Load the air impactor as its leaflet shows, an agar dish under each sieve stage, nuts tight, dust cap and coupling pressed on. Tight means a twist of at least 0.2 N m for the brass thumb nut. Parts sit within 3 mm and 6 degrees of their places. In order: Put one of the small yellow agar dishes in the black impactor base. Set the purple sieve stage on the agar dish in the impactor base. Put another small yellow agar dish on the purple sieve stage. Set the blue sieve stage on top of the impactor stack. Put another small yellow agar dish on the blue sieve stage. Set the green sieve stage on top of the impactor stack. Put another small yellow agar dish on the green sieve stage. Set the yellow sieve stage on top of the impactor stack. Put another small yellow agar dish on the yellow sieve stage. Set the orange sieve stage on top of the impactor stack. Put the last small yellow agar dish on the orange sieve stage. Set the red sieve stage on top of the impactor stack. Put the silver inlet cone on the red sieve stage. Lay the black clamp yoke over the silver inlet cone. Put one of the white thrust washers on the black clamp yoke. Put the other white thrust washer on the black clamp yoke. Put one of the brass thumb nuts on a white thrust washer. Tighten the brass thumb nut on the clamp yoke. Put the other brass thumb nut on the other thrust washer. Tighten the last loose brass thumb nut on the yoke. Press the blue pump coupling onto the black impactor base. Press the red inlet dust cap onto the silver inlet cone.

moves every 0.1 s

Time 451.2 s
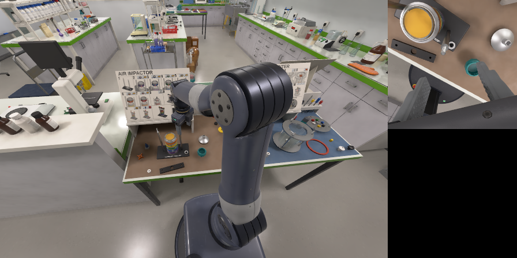C549 R490626363500600500557500582068e522528295 E494549

R549522498
R548522500
R547523505
R547524509
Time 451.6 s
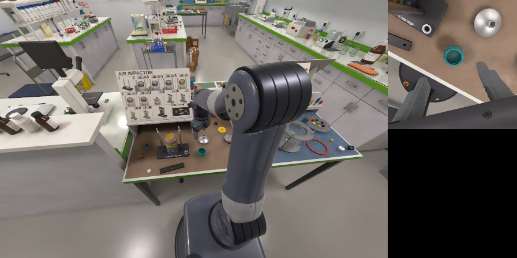C549 R511636363500600500557500582068e528528297 E494549

R547523513
R546520516500500500518
R545519520
R543519523
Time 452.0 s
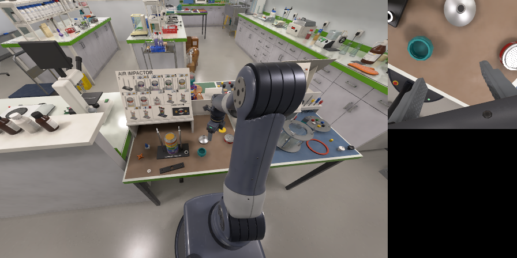C549 R531645370499600499557501582081e534532306 E494549

R543519525501500499500
R541518526
R541520527
R540523527
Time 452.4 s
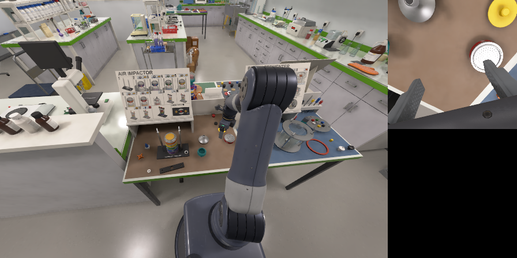C549 R549654381499600500557501582086e542539319 E494549

R536528523
R529531518
R517527511
R507520505
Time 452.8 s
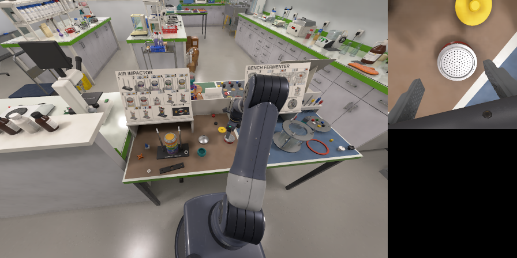C549 R562667389499600500557501582086e549550329 E494549

R501511501
hold
hold
hold
hold
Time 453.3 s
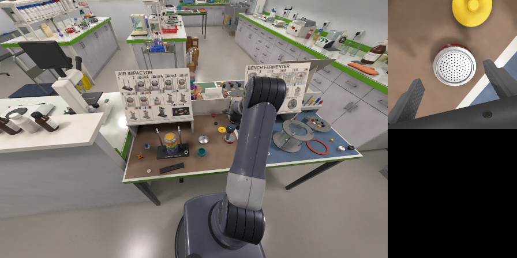C549 R562670390500600500557500582086e549551331 E494549

hold
R499499499
hold
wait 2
R502509498
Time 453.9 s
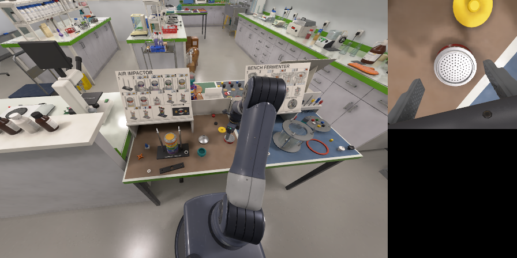C549 R562670390500600500557500582086e549551331 E494549

R505518498
R505521498
R502519499
R501519499
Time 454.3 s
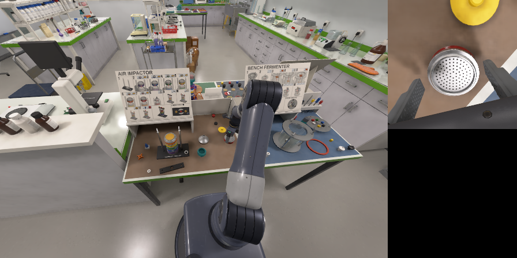C549 R563679389500600500557500582086e551556335 E494549

R501517499
R501509499
hold
R500499499
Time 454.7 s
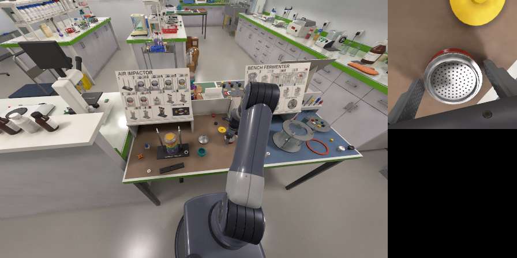C549 R563683389500600500557500582086e551558337 E494549

R500499500500500500478
hold
hold
hold
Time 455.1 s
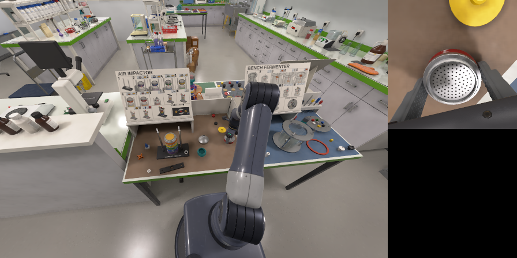C549 R563683389500600500557500582072e551559337 E494549

R500497499
R500487499
R500475499
R501472498
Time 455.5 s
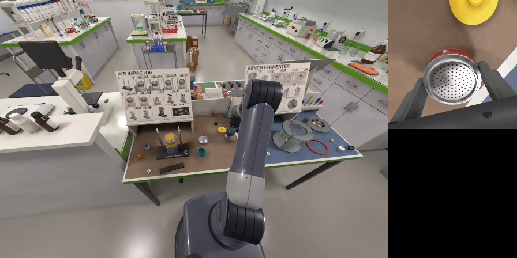C549 R563676389500600500557500582072e551555334 E494549

R501476498
R500485499
hold
hold
hold
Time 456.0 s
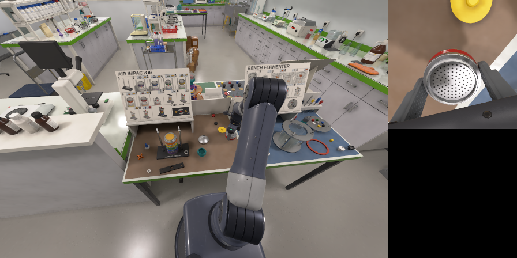C549 R563671389500600500557500582072e550552331 E494549

R499487500
R495473501
R486463501
R476461501
